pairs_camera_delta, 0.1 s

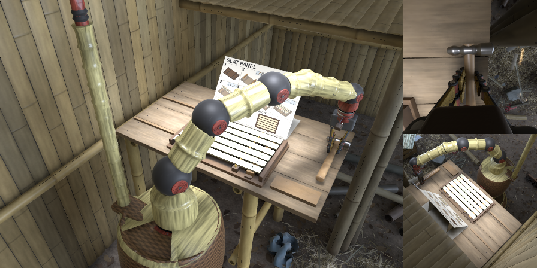R 584 62 1405, 2 79 61, 85 31 -43, 22. Base. Camera 1713, -2 -80 -61

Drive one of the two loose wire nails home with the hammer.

position x=+0 y=+2 z=+0 rotation rx=-0.3 ry=-0.2 rz=+0.4 grip=+20 | base forward=+0 left=+0 turn_left=+0.0
